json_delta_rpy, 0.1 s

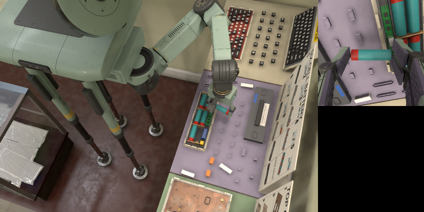R 556 -41 887, 1 1 -100, -96 27 -1, 64. Camera 655 -615 1991, -26 41 -87, 94 32 -12

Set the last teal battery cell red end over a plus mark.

{"arm": {"position": {"x": -9.5, "y": -15.3, "z": 0.0}, "rotation": {"roll": 0.2, "pitch": 0.1, "yaw": -9.6}, "grip": 0.49}}
